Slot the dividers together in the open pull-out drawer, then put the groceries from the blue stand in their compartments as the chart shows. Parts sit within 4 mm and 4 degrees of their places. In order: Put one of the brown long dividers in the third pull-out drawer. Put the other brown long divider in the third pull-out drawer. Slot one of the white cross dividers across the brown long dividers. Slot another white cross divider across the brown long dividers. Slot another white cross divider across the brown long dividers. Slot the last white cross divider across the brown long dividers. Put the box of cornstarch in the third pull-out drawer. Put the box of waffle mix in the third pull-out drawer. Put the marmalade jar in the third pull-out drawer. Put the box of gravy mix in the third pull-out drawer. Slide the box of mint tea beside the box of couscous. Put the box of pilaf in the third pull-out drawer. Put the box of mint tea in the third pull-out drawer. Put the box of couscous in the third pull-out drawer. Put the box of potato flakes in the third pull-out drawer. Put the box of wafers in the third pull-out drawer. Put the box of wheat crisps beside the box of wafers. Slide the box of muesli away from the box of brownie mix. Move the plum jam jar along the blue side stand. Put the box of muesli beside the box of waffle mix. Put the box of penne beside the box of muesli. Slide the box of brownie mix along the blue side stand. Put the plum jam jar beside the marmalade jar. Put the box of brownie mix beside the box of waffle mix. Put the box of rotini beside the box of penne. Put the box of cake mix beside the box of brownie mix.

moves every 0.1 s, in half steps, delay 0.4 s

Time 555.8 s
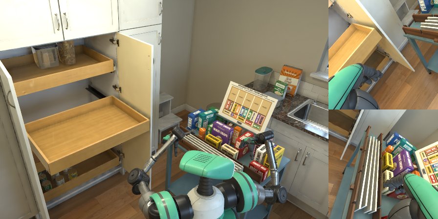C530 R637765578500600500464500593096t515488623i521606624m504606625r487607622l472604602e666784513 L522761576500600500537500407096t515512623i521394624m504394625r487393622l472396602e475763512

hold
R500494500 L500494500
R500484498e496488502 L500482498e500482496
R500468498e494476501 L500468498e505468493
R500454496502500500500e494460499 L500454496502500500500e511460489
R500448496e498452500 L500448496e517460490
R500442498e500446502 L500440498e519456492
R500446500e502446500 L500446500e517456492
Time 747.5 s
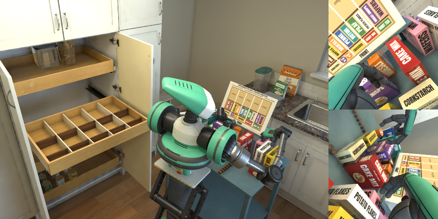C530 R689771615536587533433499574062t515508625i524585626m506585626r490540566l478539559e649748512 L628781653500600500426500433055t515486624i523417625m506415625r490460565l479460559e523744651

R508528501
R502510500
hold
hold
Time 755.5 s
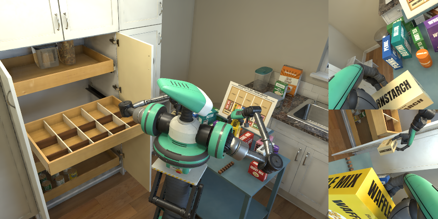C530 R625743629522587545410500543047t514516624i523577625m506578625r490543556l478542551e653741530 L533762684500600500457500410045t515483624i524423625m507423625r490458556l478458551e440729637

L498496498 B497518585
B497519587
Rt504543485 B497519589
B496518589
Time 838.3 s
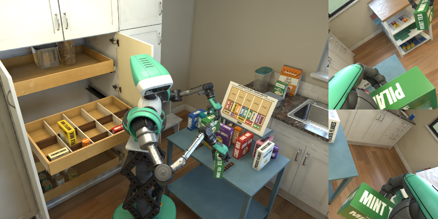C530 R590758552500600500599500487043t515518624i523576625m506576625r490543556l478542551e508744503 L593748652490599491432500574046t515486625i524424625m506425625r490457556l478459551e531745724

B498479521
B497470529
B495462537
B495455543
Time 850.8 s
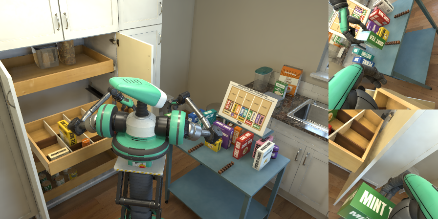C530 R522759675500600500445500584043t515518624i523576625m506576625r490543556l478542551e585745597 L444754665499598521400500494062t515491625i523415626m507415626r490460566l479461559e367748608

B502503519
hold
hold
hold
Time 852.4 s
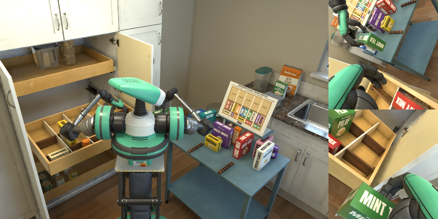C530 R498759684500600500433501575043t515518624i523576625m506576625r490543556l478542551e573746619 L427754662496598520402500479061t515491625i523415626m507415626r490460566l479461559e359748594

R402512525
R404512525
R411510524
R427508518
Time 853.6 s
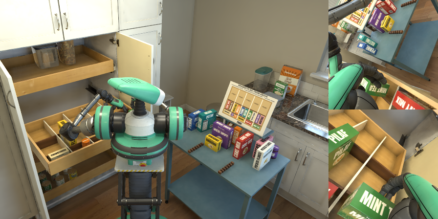C530 R453766697500600499433501574043t515518624i523576625m506576625r490543556l478542551e536746637 L426754662496598520402500479061t515491625i523415626m507415626r490460566l479461559e359748594

R500570498502500500500
R500568500
R500558500
R500548500
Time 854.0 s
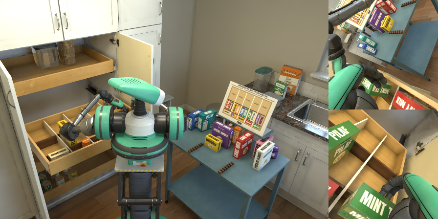C530 R453772696500600501433499574043t515518624i523576625m506576625r490543556l478542551e538750634 L426754662496598520402500479061t515491625i523415626m507415626r490460566l479461559e359748594

R500536500
R500518500
R500506500
hold
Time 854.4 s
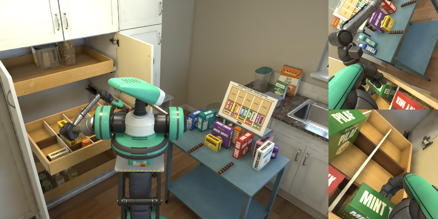C530 R453784696500600501433499574043t515518624i523576625m506576625r490543556l478542551e538754632 L426754662496598520402500479061t515491625i523415626m507415626r490460566l479461559e359748594

hold
hold
hold
Rt502523495i499488498m499489497
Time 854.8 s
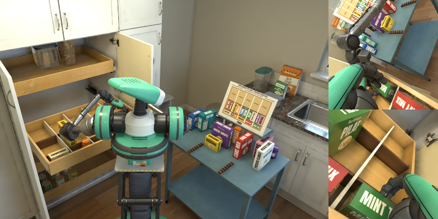C530 R453789696500600501433499574043t515518624i523576625m506576625r490543556l478542551e538755631 L426754662496598520402500479061t515491625i523415626m507415626r490460566l479461559e359748594

Rt499500500i500499500m500499500
Rt500499500i500501500m500501500
Rt500499500i500502500m500502500
Ri500502500m500502500
Rt500499500i500502500m500502500
Rt501493500i500508500m500507500r500499504l500498503
Ri500507500l500499503
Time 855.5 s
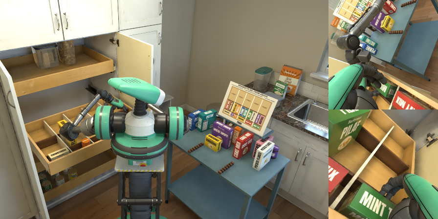C530 R453789696500600501433499574048t514514624i524577625m506578625r490543556l478542551e538755631 L426754662496598520402500479061t515491625i523415626m507415626r490460566l479461559e359748594

Ri500503500m500504500r500498507l501498506
Ri500498500m500499500l501500504
Rr500501503l500500503
Rt501494500m500498500r500500502l500500502
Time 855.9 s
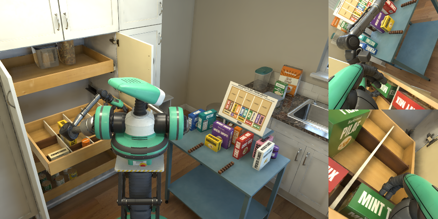C530 R453789696500600501433499574055t514513624i524583626m506583625r490542558l478541552e538755631 L426754662496598520402500479061t515491625i523415626m507415626r490460566l479461559e359748594

Rr500500502
Rr500499502
Rt501493500l501500501
Rr500499501
R502490496l500499501 L502500502500494500500
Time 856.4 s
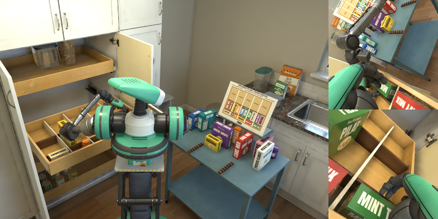C530 R453789696500600501433499574056t515512624i524583626m506583625r490541564l478540558e538755631 L426754662496598520402500479061t515491625i523415626m507415626r490460566l479461559e359748594

R502468496l500499501 L503500508498486498500
R513448491500496498500t500496500 L507498513496476496500
R532436484502490498500t499503500 L508498519496468496500
R558438471504480496500t499504500e563482497 L508500521496464496500
R579446459506474497500t500504500e584484486 L507502523496462496500
R592454452507468495500t500502500 L508500521496462496500
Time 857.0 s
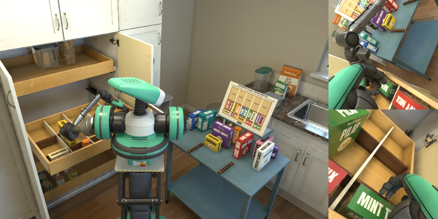C530 R453785696500600501433499574062t516506624i524583626m506583625r490540566l478539560e539754632 L426754663495598519404501472061t515491625i523415626m507415626r490460566l479461559e359748595

R597460449507466495500 L510500521496462496500
R597460449507466495500 L508500521496462496500
R595460449507466495500 L505502523496462496500
R595460449507466495500 L505500523496462496500
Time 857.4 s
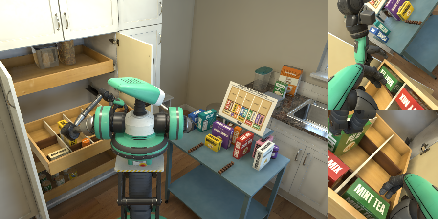C530 R463774691501600505425498566058t515510624i524583626m506583625r490540566l478539560e549751631 L428754667494599515412502452061t515491625i523415626m507415626r490460566l479461559e361749596

R595460449507466495500 L507500523497462494500
R596460451507468495500 L507500523496462496500
R594460451507468493500 L507500523496462496500
R582464455505472495500 L506500521496462496500
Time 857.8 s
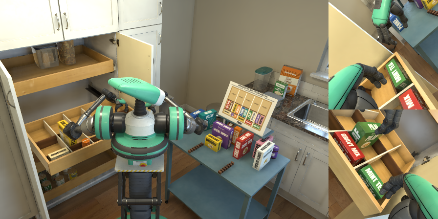C530 R485765679503599512410497543058t515511624i524583626m506583625r490540566l478539560e572746619 L429755672494599510431503427061t515491625i523415626m507415626r490460566l479461559e364750600

R564472465502476496500 L506502521495462495500
R541482479502484498500 L505502523495464495500
R519492490 L505500523496464496500
L504500521496468496500
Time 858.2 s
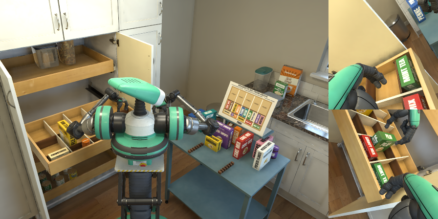C530 R502757671503598519403499525058t515511624i524583626m506583625r490540566l478539560e584740610 L431755676496600506451503413061t515491625i523415626m507415626r490460566l479461559e367751604

L504500517498474498500
L503502510498484498500
hold
L500498500500498500500
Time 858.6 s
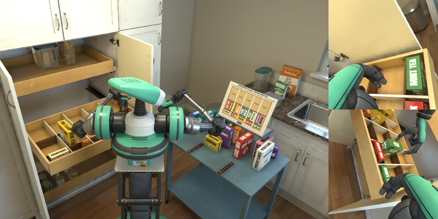C530 R511753666502598521401499513058t515511624i524583626m506583625r490540566l478539560e591734602 L432755680499600501475501403061t515491625i523415626m507415626r490460566l479461559e372752609

hold
hold
R504502515506504499500t500498500i500502500m500502500 L500500500500506500500
R511502529515506496500 L500500498500512500500
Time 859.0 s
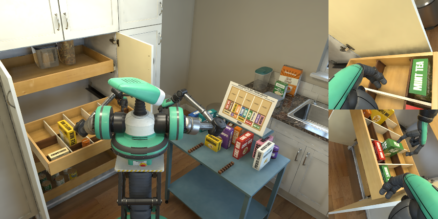C530 R511753666503598521401500513058t515511624i524583626m506583625r490540566l478539560e591734602 L433755683500600500488500401061t515491625i523415626m507415626r490460566l479461559e375753612

R517504542521510494500i500502500m500502500 L498500498502518500500
R518506548527512495500 L498498500502520500500
R518506550527512495500 L498498500500518500500
R517504548527510495500 L500500500500512500500
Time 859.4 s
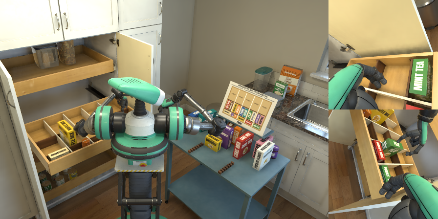C530 R511753667503597522401500514058t515510624i524583626m506583625r490540566l478539560e591734602 L433755683500600500487500401061t515491625i523415626m507415626r490460566l479461559e375753612

R513504540523508497500 L500500500500506500500
R511504529517506496500 L500500500
R506502515
R504500504504502498500
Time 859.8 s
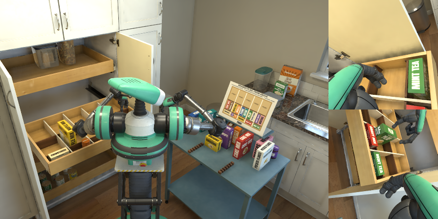C530 R515754677509592537402501522061t515509624i524585626m506585625r490540566l478539560e591734601 L433755683500600500474500403061t515491625i523415626m507415626r490460566l479461559e373752610

hold
hold
hold
B500495495
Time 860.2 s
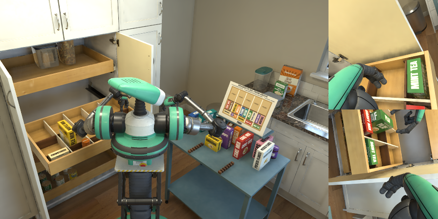C530 R518755683513587547403501526061t515509624i524585626m506585625r490540566l478539560e592735600 L433755683500600500472500404061t515491625i523415626m507415626r490460566l479461559e373752610

B500487486
B501477475
B501469465
B500460455
